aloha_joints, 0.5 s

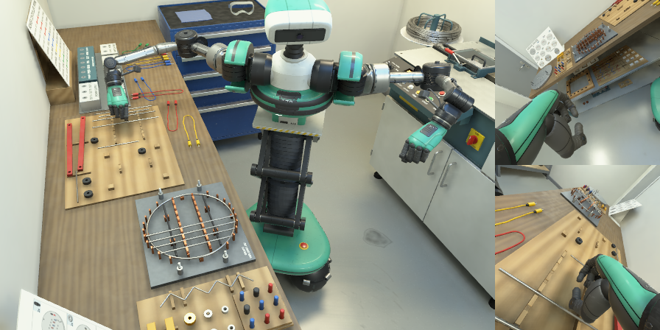R joints 96 130 -95 82 129 -79 -87, 161 -655 59, 1 0 -100, 83 55 1, 4, tips 18 33 106, 18 60 108, 7 44 74, -10 40 66, -21 39 59. L joints 89 106 -67 110 122 -75 -42, 370 420 195, 1 0 -100, -68 73 -1, 5, tips 18 -32 106, 18 -61 108, 6 -44 74, -10 -41 66, -22 -39 59. Torso joints 249. Base. Camera 1446 130 965, -76 -16 -63, -22 98 1
[1.548, 1.857, -1.162, 1.927, 2.137, -1.315, -0.734, 0.05, 0.018, -0.032, 0.106, 0.018, -0.061, 0.108, 0.006, -0.044, 0.074, -0.010, -0.041, 0.066, -0.022, -0.039, 0.059, 1.671, 2.261, -1.665, 1.437, 2.252, -1.383, -1.512, 0.04, 0.018, 0.033, 0.106, 0.018, 0.060, 0.108, 0.007, 0.044, 0.074, -0.010, 0.040, 0.066, -0.021, 0.039, 0.059, 0.249, 0.000, 0.000, 0.000]

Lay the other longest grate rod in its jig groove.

[1.548, 1.857, -1.162, 1.928, 2.137, -1.315, -0.734, 0.06, 0.018, -0.032, 0.106, 0.018, -0.061, 0.108, 0.006, -0.043, 0.074, -0.010, -0.040, 0.065, -0.021, -0.040, 0.058, 1.579, 2.165, -1.690, 1.309, 2.208, -1.465, -1.446, 0.04, 0.018, 0.034, 0.106, 0.018, 0.060, 0.108, 0.007, 0.044, 0.073, -0.010, 0.040, 0.066, -0.021, 0.040, 0.059, 0.249, 0.000, 0.000, 0.000]
